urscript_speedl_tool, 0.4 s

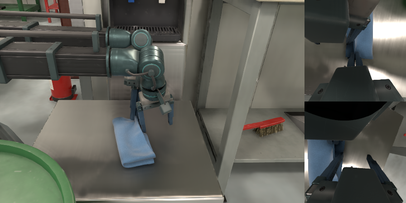R 29 452 608, 10 96 25, 96 -16 24, 76. L -44 443 637, -8 93 -37, -93 -21 -32, 3. Camera 909, 2 52 85, 100 -3 0

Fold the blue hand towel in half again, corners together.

speedl(in_tool([0.000, 0.000, 0.000, 0.00, 0.00, 0.00]), a=5) # right
rq_move(13) # right
speedl(in_tool([0.002, -0.007, -0.001, 0.00, 0.00, 0.00]), a=5) # left
rq_move(240) # left
